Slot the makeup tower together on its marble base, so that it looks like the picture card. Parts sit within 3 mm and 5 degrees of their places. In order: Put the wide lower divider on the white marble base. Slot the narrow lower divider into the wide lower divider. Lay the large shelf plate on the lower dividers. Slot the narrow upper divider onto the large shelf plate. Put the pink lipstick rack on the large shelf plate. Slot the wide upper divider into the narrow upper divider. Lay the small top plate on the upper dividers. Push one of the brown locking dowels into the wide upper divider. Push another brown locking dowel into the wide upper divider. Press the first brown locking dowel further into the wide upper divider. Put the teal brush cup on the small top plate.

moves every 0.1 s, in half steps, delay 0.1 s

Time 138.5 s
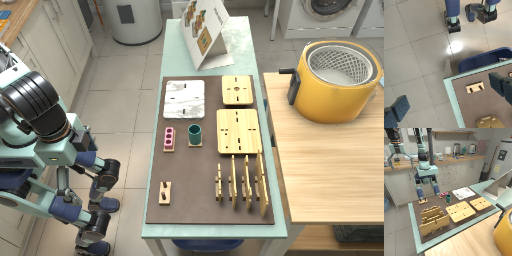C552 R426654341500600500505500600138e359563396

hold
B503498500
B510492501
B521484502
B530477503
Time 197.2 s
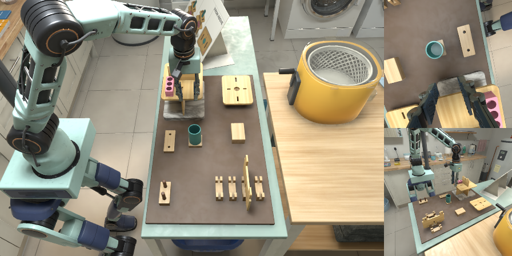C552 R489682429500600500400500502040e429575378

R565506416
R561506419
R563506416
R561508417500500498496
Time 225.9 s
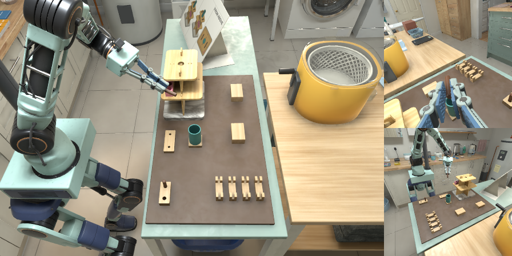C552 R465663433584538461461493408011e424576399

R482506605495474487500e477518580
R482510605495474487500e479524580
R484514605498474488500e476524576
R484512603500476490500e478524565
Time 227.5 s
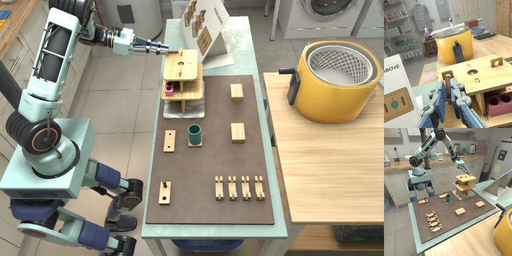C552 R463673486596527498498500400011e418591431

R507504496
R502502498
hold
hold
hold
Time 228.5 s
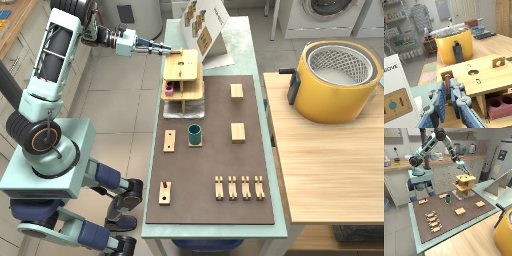C552 R465674486596527498498500400011e419591431

R508500500
R510500500
R512500500
R514502497
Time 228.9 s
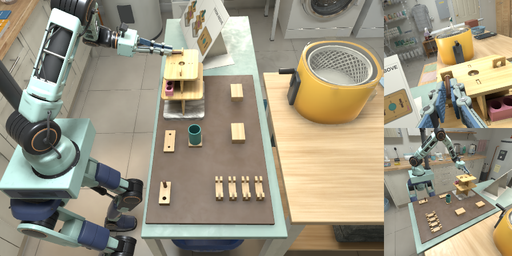C552 R466673486596527498498500400011e419591431

R498502500
hold
R494500501
hold
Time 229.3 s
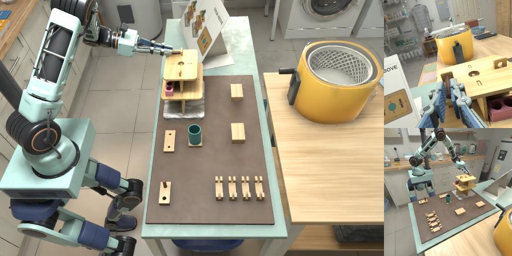C552 R466674486596526498498500400011e419591431

hold
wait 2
R504500499
R510500498
R512500498
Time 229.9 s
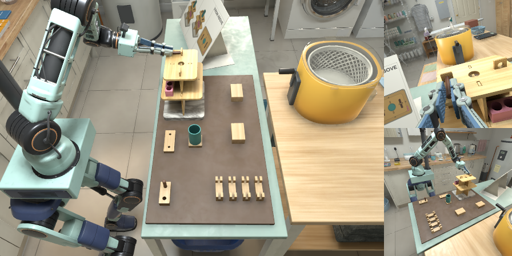C552 R467674486596527498498500400011e419591431

R512500498
R512500500
R512500500
R512502500
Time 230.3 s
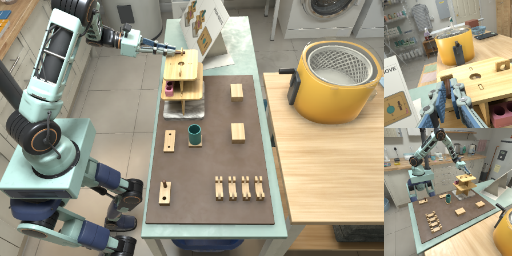C552 R470674486596527498498500400011e420591430

R512502500
R512500500
R510502500
R510502498
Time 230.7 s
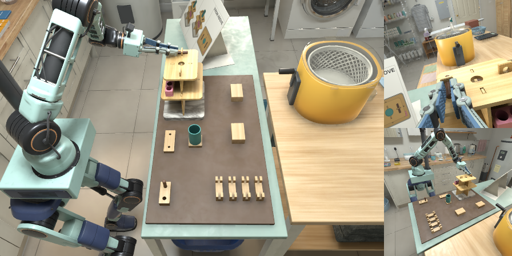C552 R472674486596526498498500400011e421591430

R506502499
hold
hold
R504502499
R506500501
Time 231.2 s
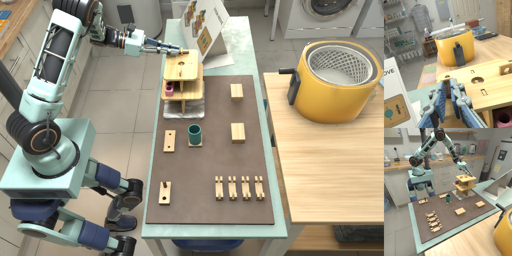C552 R473674486596526498498500400011e421591429

R506500501
hold
hold
R500502500500500500514
R500502500500500500511
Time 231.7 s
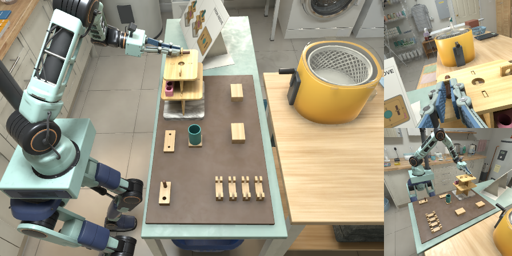C552 R473674486596526498498500400011e421591429

hold
hold
hold
hold
R486468501
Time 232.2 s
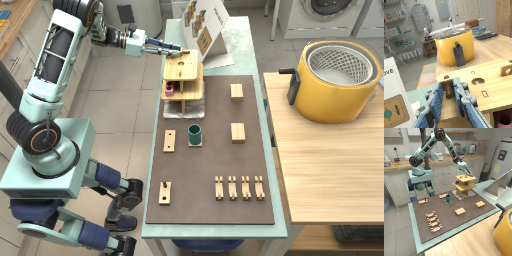C552 R473674486596527498498500400022e421591429

R471436500
R461420487503504504500
R464424470508508509500
R477454447515514513500e478452439
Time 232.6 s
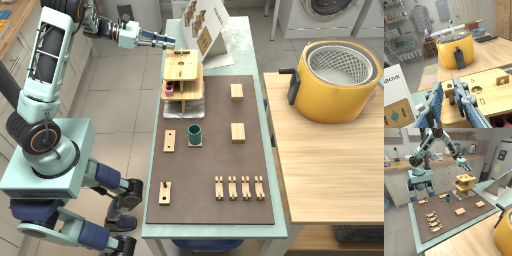C552 R467661484596528497497502400022e414581421

R494490426520520518500e490462439
R508520419520522520500
R513530420520522520500
R513534420520522520500
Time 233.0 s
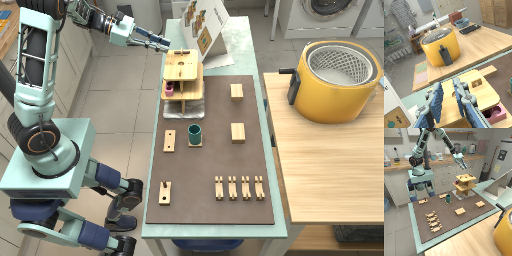C552 R466660469590542490482515403022e411573407

R511536420521522522500
R508536419521524522500
R507534419523524522500
R507532421523522522500
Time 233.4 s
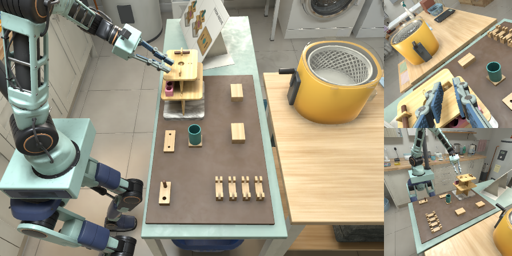C552 R468666453582556484466525409022e408569399

R505532422521522522500
R503534424521522522500
R505532430520520520500
R502518457513512512500
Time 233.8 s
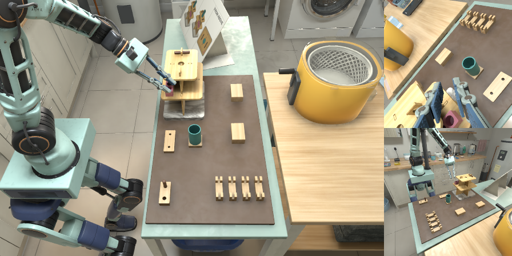C552 R469675434567573483445533423022e395564386

R499506486e500500490
Re515502491
hold
Re515502493
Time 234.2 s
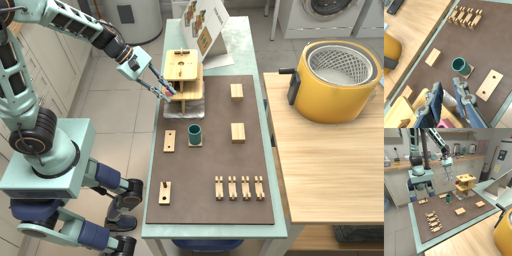C552 R469676431564575483441534426022e395564385

R500508482505506507500
R503520451513514516500
R499518451515514513500
R497508476
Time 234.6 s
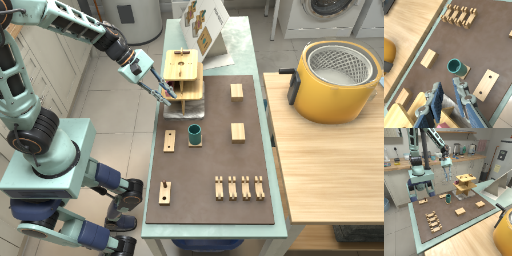C552 R469679424557580484434533432022e391563383

Re505500493
hold
Re516502489
hold
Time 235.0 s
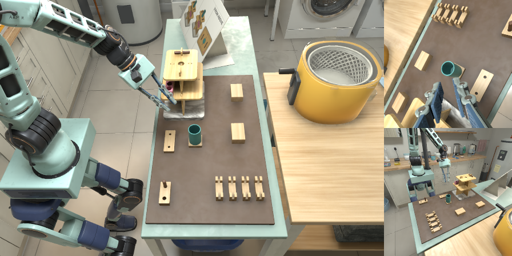C552 R469679423556581485433534434022e392563381

R502500500e523502483
Re534504475
R502500498500500502505e539506470
R500508482505506505500e535508460
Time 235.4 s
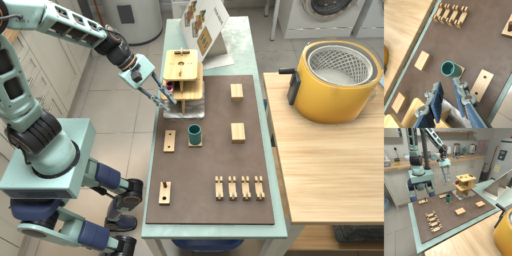C552 R469679423556581485433534434022e398564376

R500520459513512512500e535510438
R499528443515516515500e531514420
R499530433520518518500e527520409
R497532431520520520500e520524402
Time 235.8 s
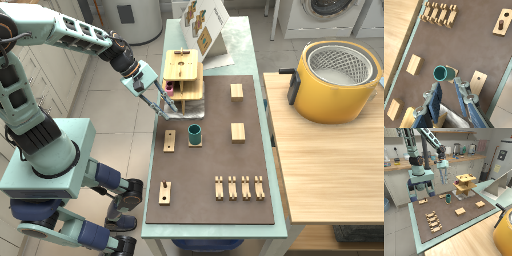C552 R469684413547587488424533444027e404567360

R496532427520522520500
R496532427520522520503
R494532428522522520500
R494532430523522522500
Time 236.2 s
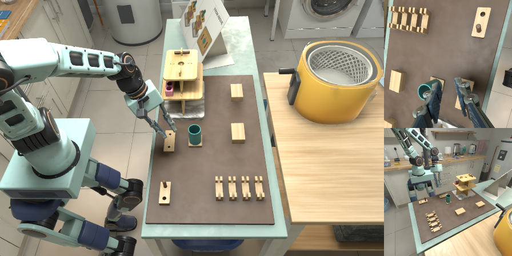C552 R468691398531595497412528462030e406575337

R495532432521522522500
R493532432520522520500
R490532431520520520500
R490532431520520520500
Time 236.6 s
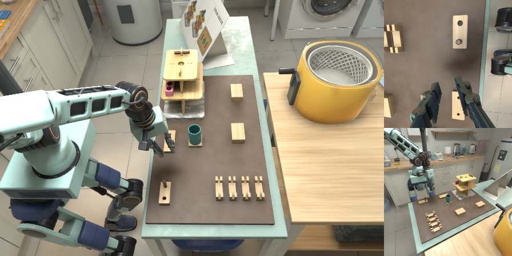C552 R466698383516598510403518481030e402587318

R493532432520522520500
R494528438518520519500
R494524448516516517500
R496518458511512514500e485542466
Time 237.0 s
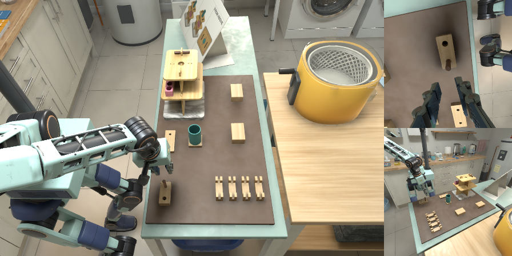C552 R465704369504597524400505498030e397600305

R497510476505508507500e493522483
Re499504496
hold
hold
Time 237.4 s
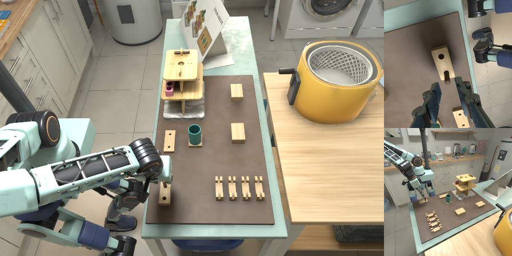C552 R464706365501596528400500503030e396603302

R502520502498500500496
R502538502498500500492
R500546502
R498540500
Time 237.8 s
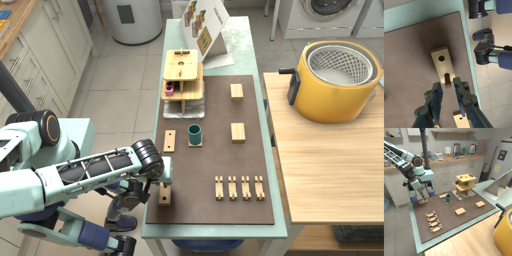C552 R464710365500596527400500503022e399604302

R498524500
hold
hold
R500498500500500498478
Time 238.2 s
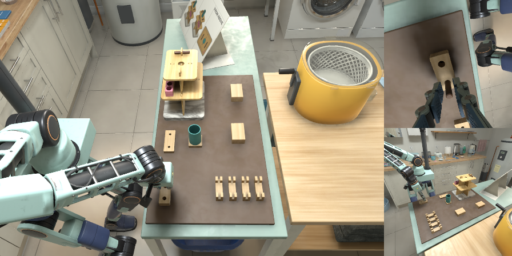C552 R464716365501596527400500503022e401606302

hold
R500500500
hold
hold
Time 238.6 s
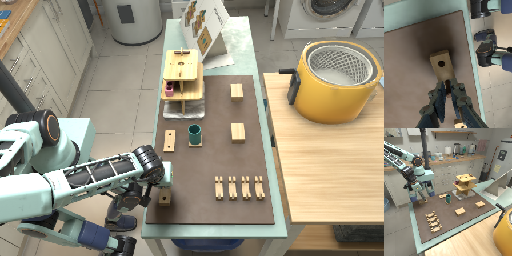C552 R464716365501596527400501503011e401605302

hold
R500468500
R502436502498498500500e473478509
R506422509491494498500e482464522
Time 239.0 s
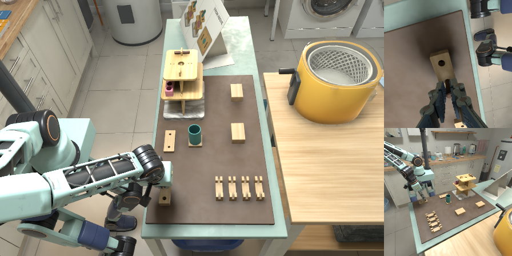C552 R464713365502596527400501503011e399604302

R511426516485488495500
R517442525478482492500
R520460531474478491500
R525466532473478487500
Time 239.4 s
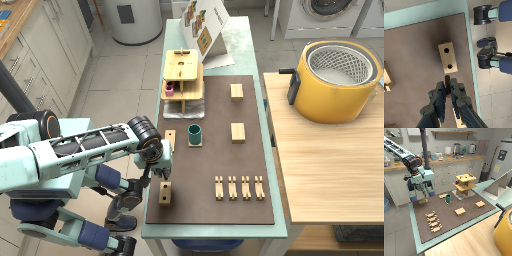C552 R466698368504599516400505494011e398594310

R525466536475480485500
R524464540477480484500
R525464544476478482500
R524462550478478480500
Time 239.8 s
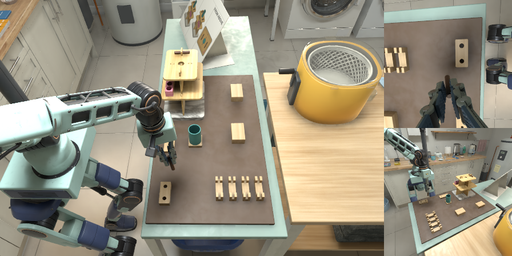C552 R472690375513599498403512477011e405583323

R523464555478480480500e513462567
R521464557480480480500
R518464560480478480500
R510466559480478480500
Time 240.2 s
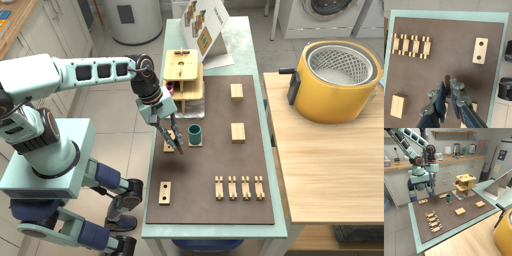C552 R478681389531593483412521457011e407573343

R506466562482478479500
R501470565482476479500
R494474564482476481500
R488478565480476482500
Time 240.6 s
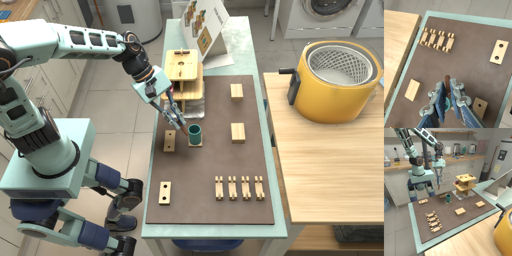C552 R478674403549584476425526439011e404567360

R486480564480476482500
R482482565482476483500
R477484562482476483500e484494554
R475486562482474483500e515502536
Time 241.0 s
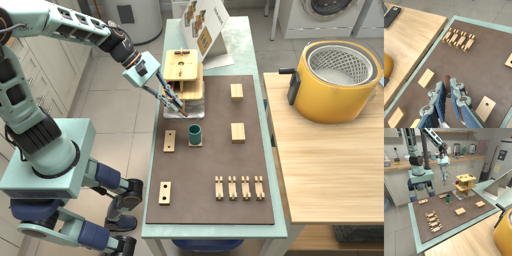C552 R475670417564572475441525423011e398564376

R474490564482474483500e542510526
R470492567484474481500e561518531
R467494572484474481500e567524542
R467494570484474481500
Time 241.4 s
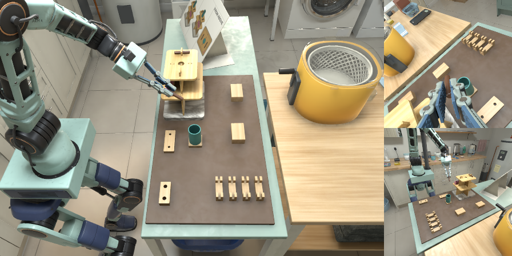C552 R469667431578559480461521410011e409567383

R464494568482474481500
R466494564482476479500
R467496561484478479500
R467498560483478477500
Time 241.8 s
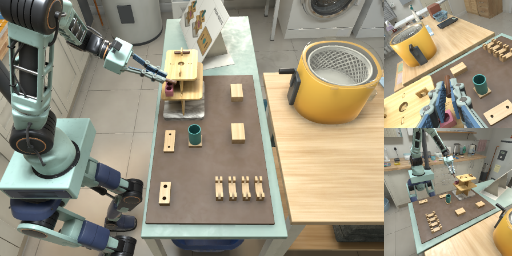C552 R462666445589544488481512403011e419573397

R468500557483480477500
R487514547486482480500
R510530533489488486500e510534559
R521534514495492493500e496520542
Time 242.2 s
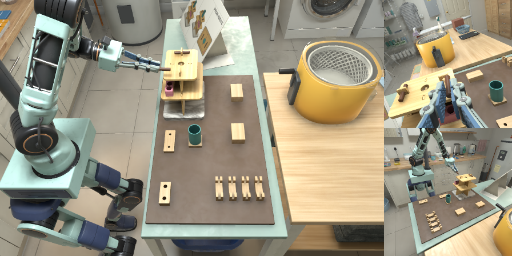C552 R457668457596529497496502400011e423582414

R519528504e500508518
R514516497e503504504
hold
hold
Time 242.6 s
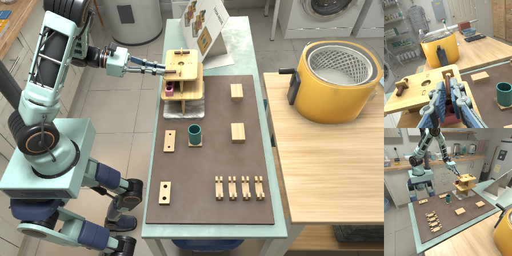C552 R461673458596527498498501400011e423583417

hold
R506502499
R512504498498502498500
R510504498
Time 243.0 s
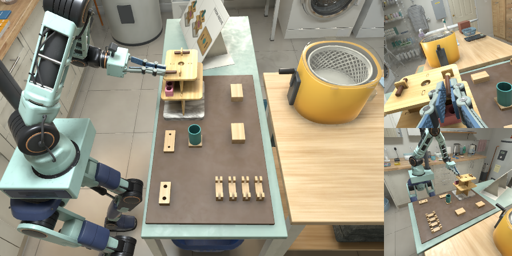C552 R462673458596527498498501400011e423583416

R502502500500500500500
hold
R500500500
hold
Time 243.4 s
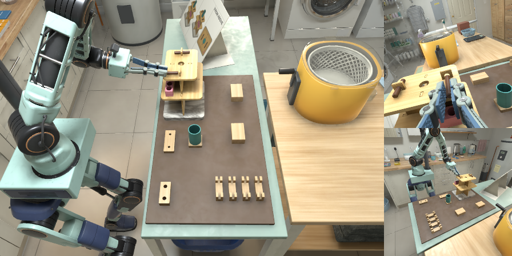C552 R463674457596527498498500400011e424583416

hold
R502498500
R506498499
R508500498
R506500499
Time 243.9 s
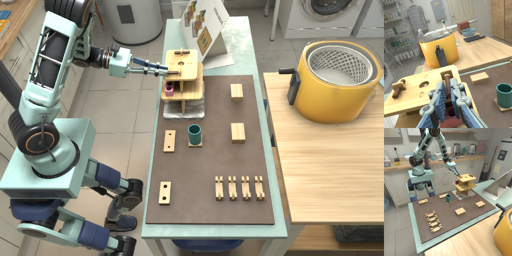C552 R463673457596527498497500400011e424583416

R506500499
R508500500
R512500500
R512500500
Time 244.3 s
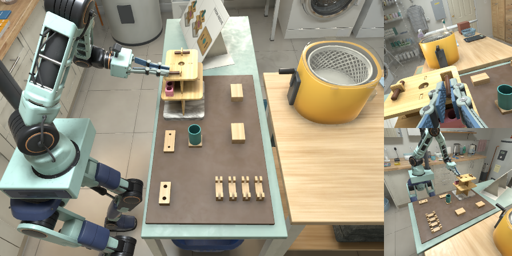C552 R465673457596527498498500400011e424583415

R512500498
R512500498
R512500500
R512502500
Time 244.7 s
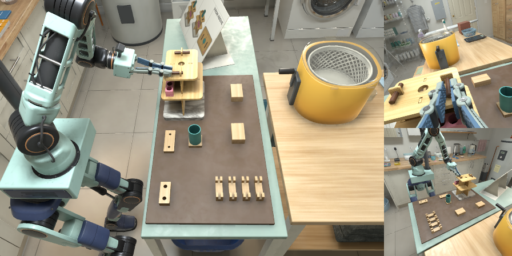C552 R468673457596527498498500400011e425583414

R512502500
R512502500
R512502500
R512502500
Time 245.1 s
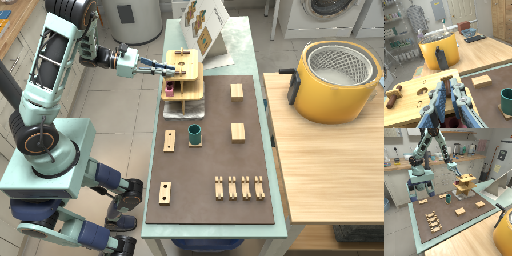C552 R470674457596527498498500400011e426583414

R512502500
hold
R504502499
hold
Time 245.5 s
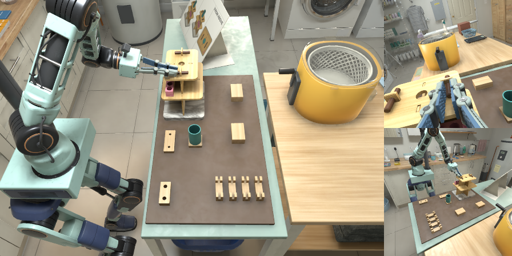C552 R472674457596526498498500400011e426583413

hold
R500502500500500500514
R500502500500500500511
hold
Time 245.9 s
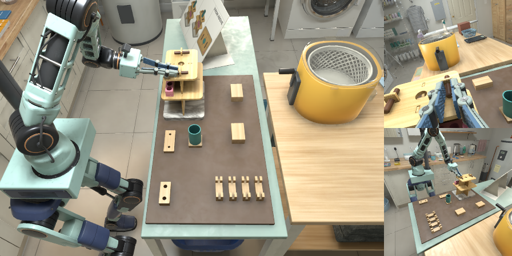C552 R472674457596526498498500400022e426583413

hold
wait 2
R483478505
R467458517500500500504
R477464547e487496507
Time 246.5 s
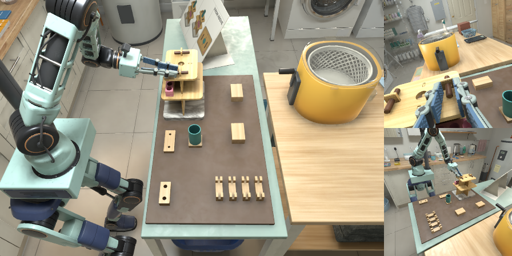C552 R470671458596526498498500400022e423580412

R498484582e510524531
R515500597e519538547
R517502597e516540550
R516502582500498500500e510536543
